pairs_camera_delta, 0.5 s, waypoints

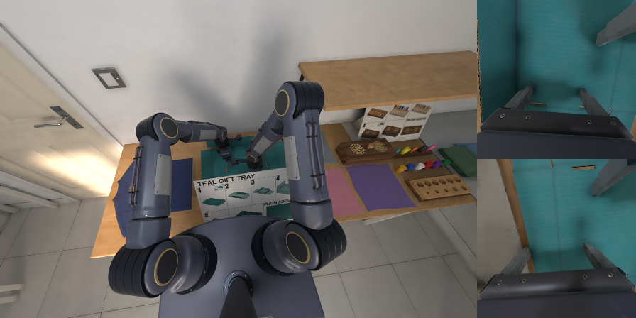R 70 79 876, -1 49 87, -15 -86 48, 108. L -50 -11 940, 20 49 85, 15 84 -52, 94. Base. Head -8 58. Camera 809, 0 -53 -85

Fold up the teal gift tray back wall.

R: position x=-1 y=-1 z=+3 | L: position x=-2 y=-2 z=+8 rotation rx=-0.2 ry=+0.0 rz=+0.1 grip=+1 | base forward=+0 left=+0 turn_left=+0.0 | head pan=-0.1 tilt=+0.0
